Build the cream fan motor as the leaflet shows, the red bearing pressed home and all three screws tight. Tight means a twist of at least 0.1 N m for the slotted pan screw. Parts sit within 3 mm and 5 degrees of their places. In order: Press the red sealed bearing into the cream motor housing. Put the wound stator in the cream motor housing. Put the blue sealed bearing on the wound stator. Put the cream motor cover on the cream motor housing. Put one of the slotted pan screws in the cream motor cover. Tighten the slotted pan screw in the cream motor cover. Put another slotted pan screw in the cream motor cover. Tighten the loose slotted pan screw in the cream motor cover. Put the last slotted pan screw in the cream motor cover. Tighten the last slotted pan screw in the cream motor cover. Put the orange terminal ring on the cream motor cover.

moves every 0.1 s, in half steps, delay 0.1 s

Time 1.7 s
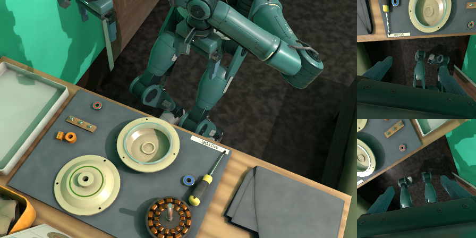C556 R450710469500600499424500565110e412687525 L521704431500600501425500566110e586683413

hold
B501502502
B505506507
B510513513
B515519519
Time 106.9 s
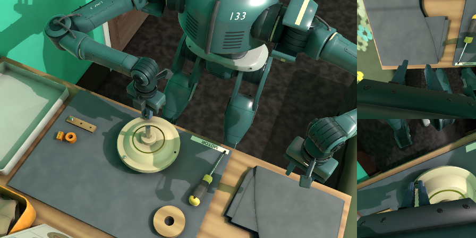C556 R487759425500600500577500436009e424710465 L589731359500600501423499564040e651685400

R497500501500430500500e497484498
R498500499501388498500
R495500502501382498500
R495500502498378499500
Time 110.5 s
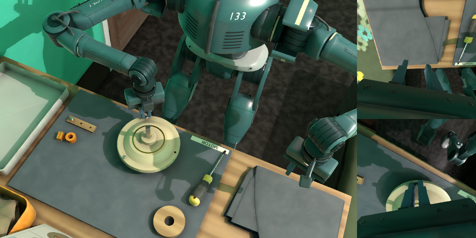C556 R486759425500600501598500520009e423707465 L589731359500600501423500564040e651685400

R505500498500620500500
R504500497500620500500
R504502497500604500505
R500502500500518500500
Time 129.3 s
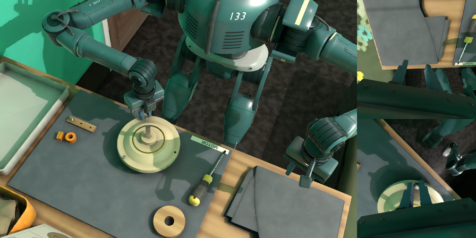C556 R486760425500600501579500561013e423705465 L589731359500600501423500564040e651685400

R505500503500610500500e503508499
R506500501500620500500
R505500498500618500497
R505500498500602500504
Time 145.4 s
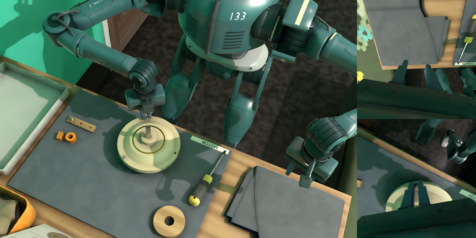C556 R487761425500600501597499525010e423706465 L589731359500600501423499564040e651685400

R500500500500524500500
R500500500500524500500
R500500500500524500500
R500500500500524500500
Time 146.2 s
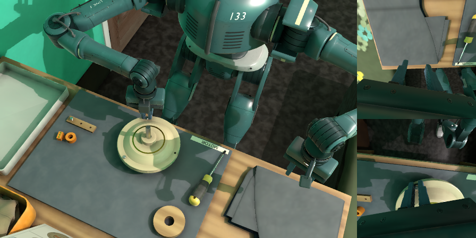C556 R487761425501600501600499492010e424707465 L589731359500600501423499564040e651685400

R500500500500508500500
R500500500500508500500
R500500500500508500500
R500500500500514500500
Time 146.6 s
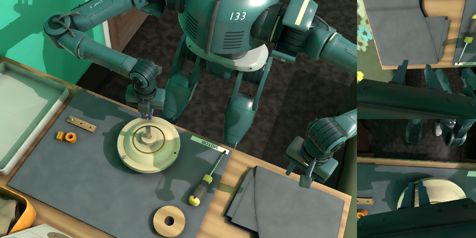C556 R487761425501600501599499486010e424708465 L589731359500600501423499564040e651685400

R500500500499520502500
R500500500500514500500
hold
hold
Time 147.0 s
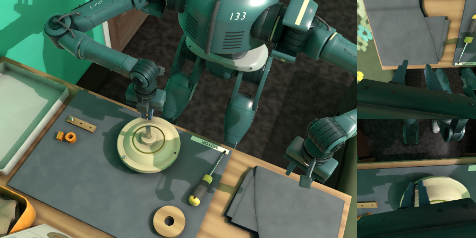C556 R487761425501600501597499476010e424708465 L589731359500600501423499564040e651685400

R497500501500462500514
R496500500500424500504
R497500498500410500500
R497500498500412500500
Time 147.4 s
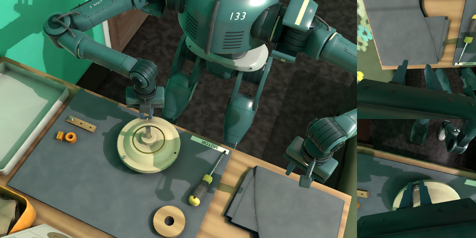C556 R487761425500600501599499512014e424707465 L589731359500600501423500564040e651685400

R497500496498410499500
R497500496500426500486
R500500500500498500500
R503500499500574500500
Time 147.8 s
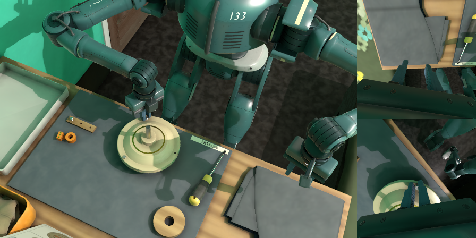C556 R486760425499600501578500562010e423706465 L588731360500600501423500564040e651685400

R504500500500610500500
R505500498500618500500
R504500497499622502500
R502500497499604502514e503508499
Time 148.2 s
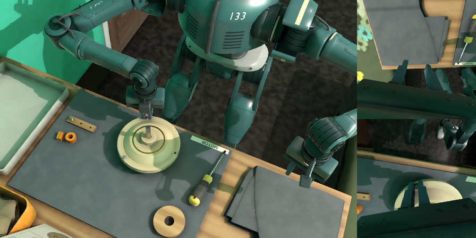C556 R487760425501600501599499486010e424709465 L589731360500600501423499564040e651685400

R499500497499520502504
R496500495498434499500
R495502497500390500500
R496500500500380500500
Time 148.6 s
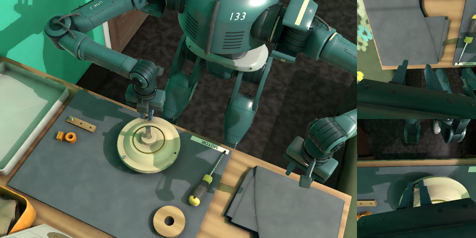C556 R487761425501600501600500491014e424709465 L589731359500600501423499564040e651685400

R497500498499382497500
R497500498501396498486e496484500
R500500500500482500500
R503500499499570502500
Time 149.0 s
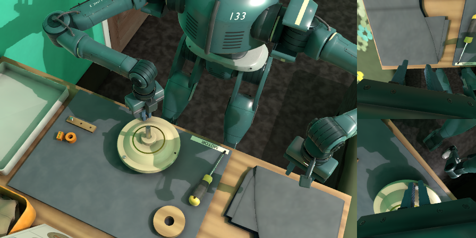C556 R486760425500600501582499557010e423706464 L589730360500600501423500564040e651685400

R504500500500610500500
R504500500500622500500
R503500499499622502500
R503500499499606502514
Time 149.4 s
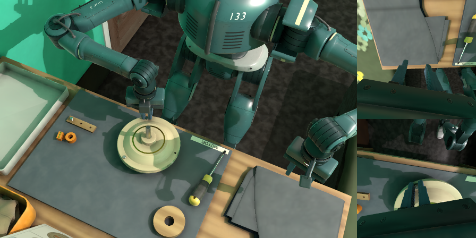C556 R487760425501600501599499486010e424708465 L589731359500600501423499564040e651685400

R500500500500528500506e500498500
R497502498500448500500
R497502496500410500500
R497502501500400500500
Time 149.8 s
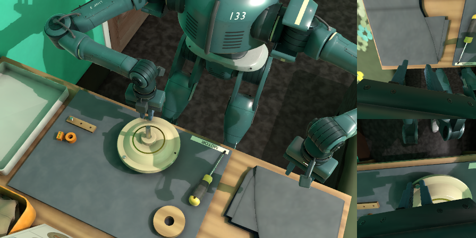C556 R487760425501600501600499492016e424708465 L589731359500600501423499564040e651685400

R496500500500402500500
R496500500500408500500
R498500499500444500500
R500500500500480500500
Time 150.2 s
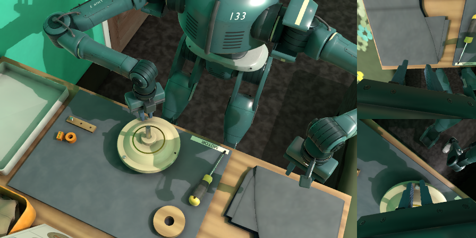C556 R486761425500600501587500549016e424707465 L589731359500600501423499564040e651685400

hold
hold
R501500498498500499484
hold
R500500500501500498500
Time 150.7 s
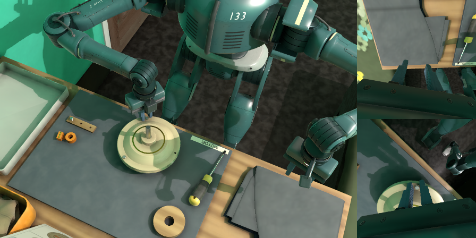C556 R486760425499600501585500552014e424707465 L589731359500600501423500564040e651685400

R500500500
R500500500500504500500
R500500500500520500500
R502500501500538500500e501498498
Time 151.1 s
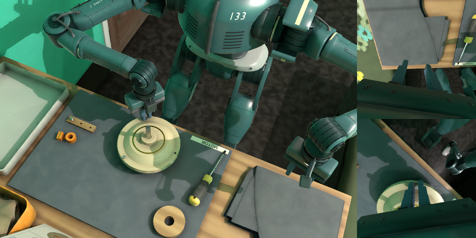C556 R486760425500600501586499552010e424707465 L589731359500600501423499564040e651685400

R502500501500546500500
R502500501500546500500
R502500501500548500500
R503500499499546502500
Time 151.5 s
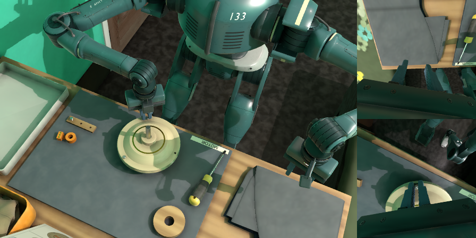C556 R487760425501600501597499523010e424707465 L589731359500600501423499564040e651685400

R501502498499546502500
R500500500500546500500
R500500500500548500500
R500500500502544501500
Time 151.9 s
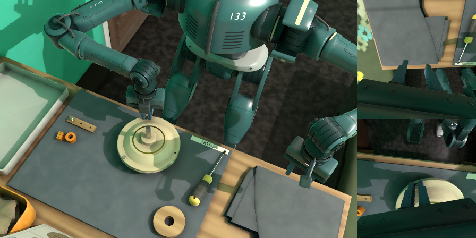C556 R487760425501600501599499484010e424709465 L589731359500600501423499564040e651685400

R500500500502526501500
R500502500500510500500
hold
hold
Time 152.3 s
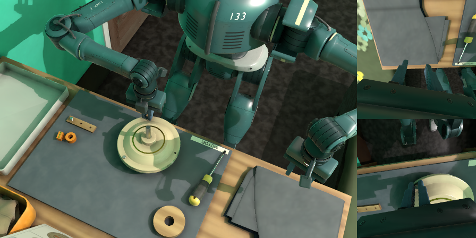C556 R487760425501600501595499468010e424709465 L589731359500600501423499564040e651685400

R498502499500500500514
R498502499500500500507
hold
hold
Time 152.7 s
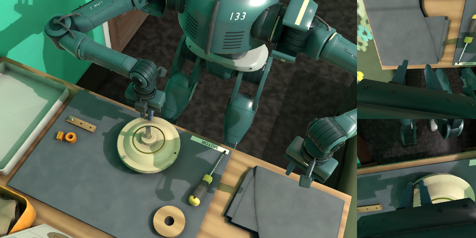C556 R487760425501600501595499467016e424709465 L588730360500600501423500564040e651685400

hold
hold
R504488497
R503474499
R497460501500496500500
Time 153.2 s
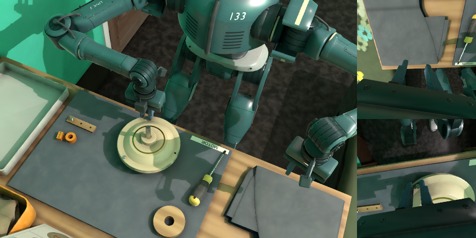C556 R487759425501600501594499467017e424709465 L589731359500600501423500564040e651685400

R486452501500490500505
R460460503500480500500
R430474502500468500500
R410490505500454500500
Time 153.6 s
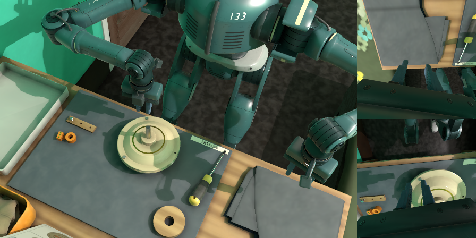C556 R483751425501600501597500475022e422704467 L589731359500600501423499564040e651685400

R403500505500444500500
R400508506500438500500
R399514505500434500500
R401518504498432499500e488484562
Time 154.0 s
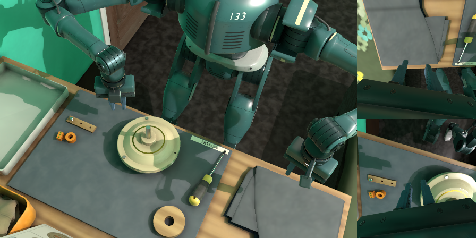C556 R462750426500600501599500515022e415701484 L589731359500600501423499564040e651685400

R401522504498432499500
R401526504500434500500
R406530504500440500500
R413532504500450500500
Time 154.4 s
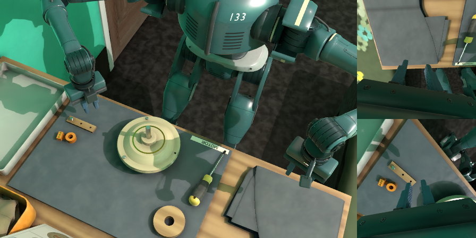C556 R441755428500600501580499560022e413699496 L589731359500600501423500564040e651685400

R426532505499460502500
R449530501497474501500
R472524500500486500500
R488514500500494500500
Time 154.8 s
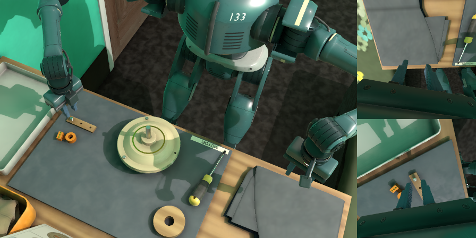C556 R425762428500600501558499581022e413700501 L589731359500600501423499564040e651685400

hold
hold
hold
R506502497
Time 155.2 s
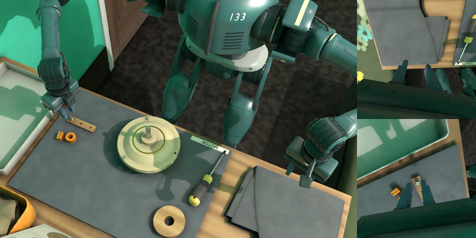C556 R423764428500600501556499583022e413700502 L589731359500600501423499564040e651685400

R513508493
R516518493
R513524493
R506524497
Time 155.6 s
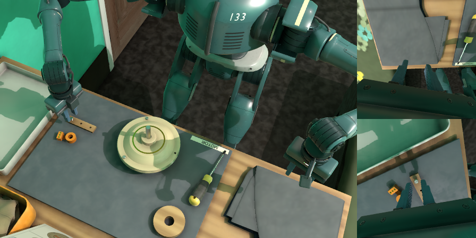C556 R426766427500600501556499583022e414701500 L589731359500600501423499564040e651685400

R503518499
R500510500
hold
R500500500
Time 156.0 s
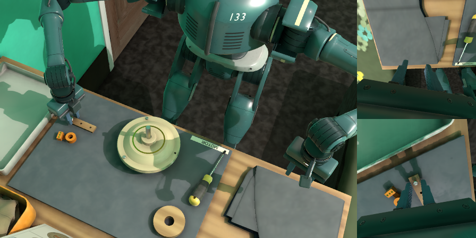C556 R426769427500600501556499583022e414702499 L589731359500600501423500564040e651685400

R500500500500500500478
hold
hold
hold
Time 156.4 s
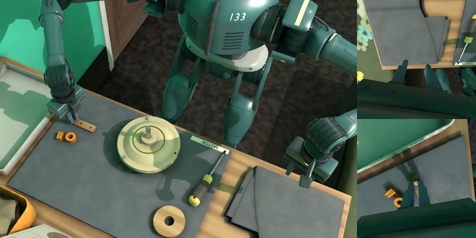C556 R426769427500600501556499583010e414702499 L589731359500600501423500564040e651685400

hold
hold
R500486500
R500472500
R500454500500498500500
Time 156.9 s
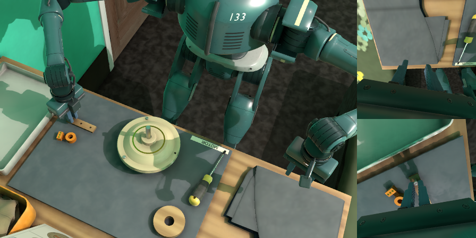C556 R426767427500600501556500583010e414702499 L589731359500600501423500564040e651685400

R505440498500496500500
R520426493500488500500
R540418486500480500500e498474478
R560424479502474501500
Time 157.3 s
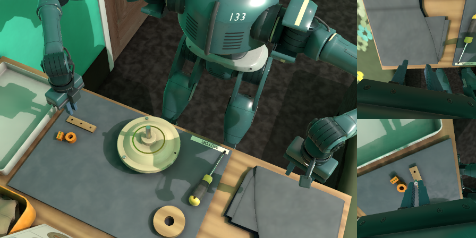C556 R431751425500600500549500587010e413697498 L588730359500600501423500564040e651685400

R572438474502470501500
R578450471500466500500
R584456469500464500500
R589462468500460500500
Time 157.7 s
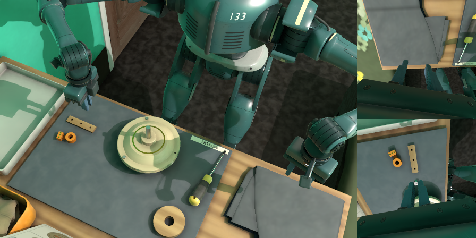C556 R445740420499600500529500596010e414695488 L589731359500600501423500564040e651685400

R590466466501460498500
R592472467501458498500
R592480467500458500500
R595484466500458500500e539476419
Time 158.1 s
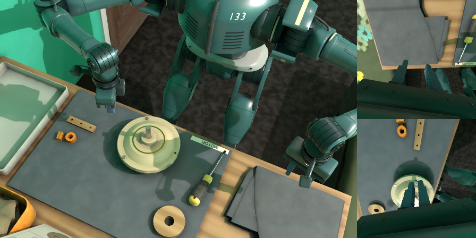C556 R465733412499600501498499600010e419693471 L589731359500600501423500564040e651685400

R596490464500458500500e546466422
R593496465498458499500e550478427
R596502464499460497500e556492428
R593512465500462500500
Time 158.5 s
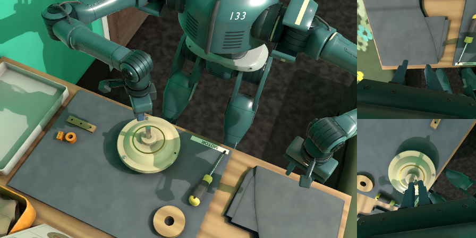C556 R489732403499600501463499593010e432688450 L589731360500600501423500564040e651685400

R590522466500464500500
R586540470498468499500
R575554473498470499500
R555568480498474499500
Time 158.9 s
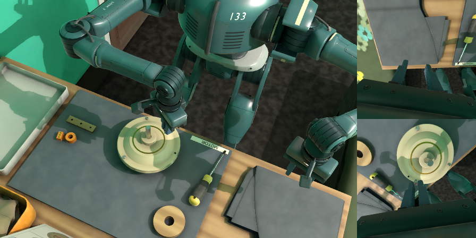C556 R507740397498600500441499580010e446692437 L589731359500600501423500564040e651685400

R531570485498482499500
R513556493498490499500
R504538497
R500518500
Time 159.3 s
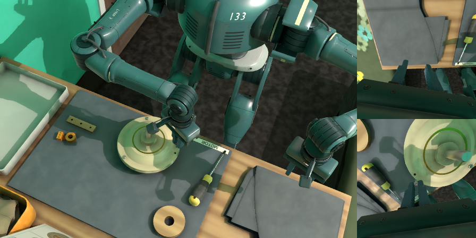C556 R511751395499600499433500575010e449697435 L588731359500600501423500564040e651685400

R499506502
hold
hold
R496508495
R494518490
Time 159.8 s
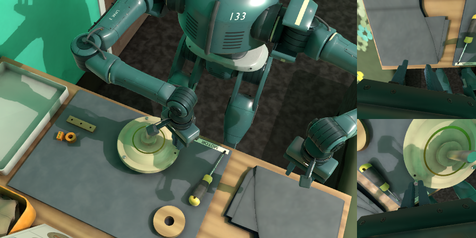C556 R511753395499600499434500575010e449698435 L589731359500600501423499564040e651685400

R495522493
R499520497
R500518500
R500516500
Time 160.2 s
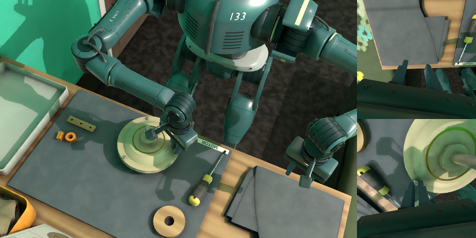C556 R511757394499600499434500575010e449700435 L589731359500600501423499564040e651685400

hold
R500502500
hold
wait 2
R500502500
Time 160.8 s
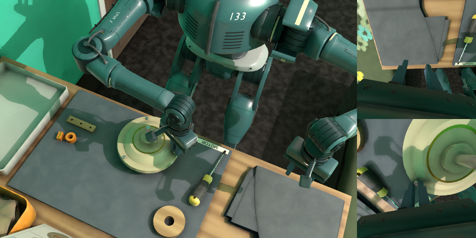C556 R511759394499600499434500575010e449701436 L589731359500600501423499564040e651685400

R500504500
R500504500
R500504500
R500504500
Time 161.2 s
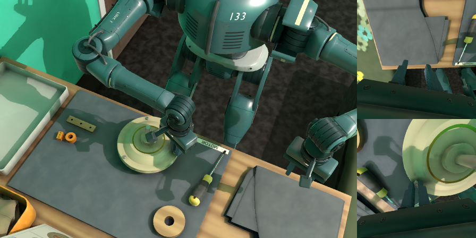C556 R511760394499600499434500575010e449701436 L589731359500600501423499564040e651685400

R500504500
R500500500
hold
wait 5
R500502500
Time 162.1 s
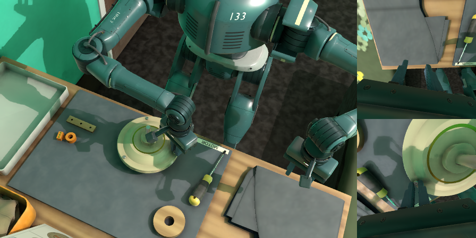C556 R511760394499600499434500575010e449702436 L589731359500600501423500564040e651685400

hold
R500504500
hold
R500500500
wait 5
R501500498500548500500
R503500495500598500500
R501500494500618500500
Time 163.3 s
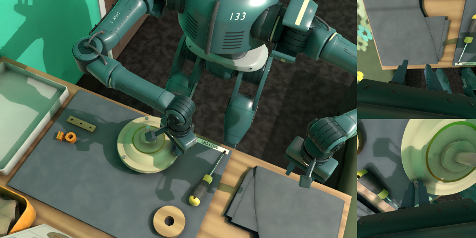C556 R511760393499600499445500583010e450702435 L589731359500600501423499564040e651685400

R501500494500620500500
R499500493500620500500
R498500495500618500500
R496502495499618502500
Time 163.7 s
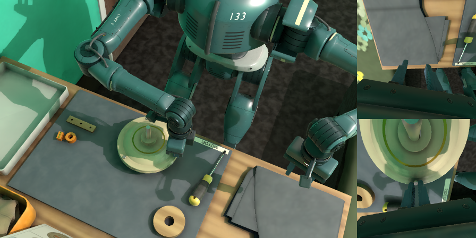C556 R511760392499600501530499595010e451704435 L589731359500600501423500564040e651685400

R496502495499618502500
R495502497500620500500
R495502497500612500500
R497500498500570500500
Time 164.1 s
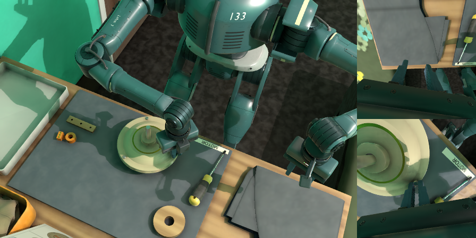C556 R510760391501600501596499526010e450707436 L589731359500600501423500564040e651685400

R500498500
R500496500
R500496500500500500500
hold
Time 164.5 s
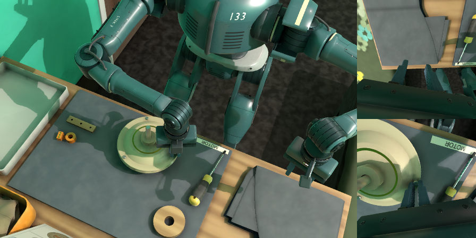C556 R510760391501600501600499506010e450708436 L589731359500600501423499564040e651685400

hold
R503494502500452500514
R506494501500402500504
R505498503500382500500
R504502505500380500500
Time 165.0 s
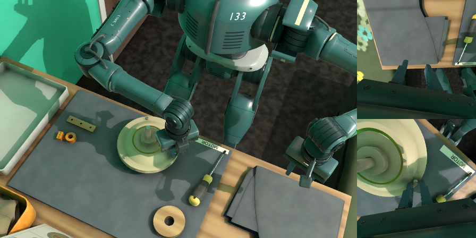C556 R510759391500600501586500551014e451706436 L589730359500600501423500564040e651685400

R503500506500382500500
R503500506500380500500
R502500505501382498500
R499500506501380498500
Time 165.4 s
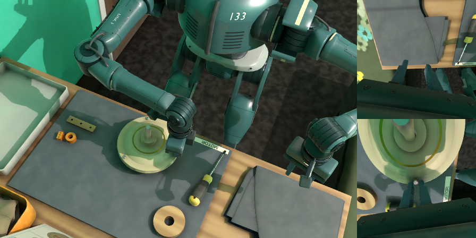C556 R511759392499600500514500599014e451703435 L589731359500600501423499564040e651685400

R499502506500380500500
R497500505500398500494
R499500502500482500500
R502500497500570500500
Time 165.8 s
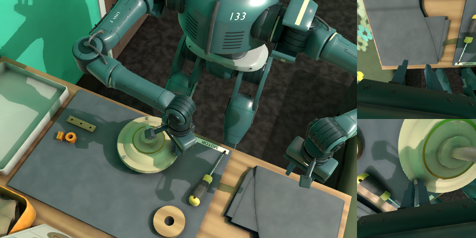C556 R511759393499600499442500582009e449701435 L589731359500600501423499564040e651685400

R501500494502612501500
R501500494502620501500
R498500495500618500497e503520502
R498502495499618502500
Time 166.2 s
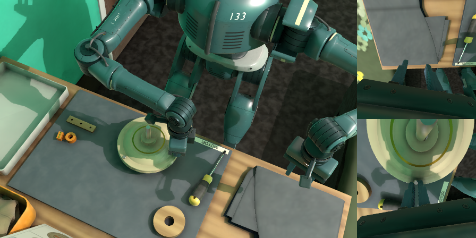C556 R511759392499600501530499595009e451704435 L589731359500600501423499564040e651685400

R496502495499618502500
R496500495500618500500
R495500497500620500500
R495500497499602502505
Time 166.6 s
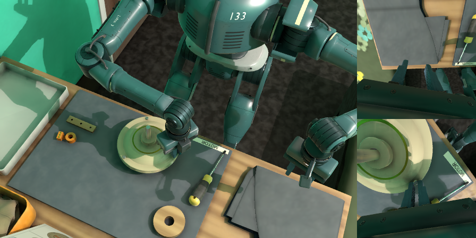C556 R510759391500600501593499537009e451707436 L589731359500600501423499564040e651685400

R500500500499520502500
R503500502500432500500
R505500503501390498500
R505500503501380498500
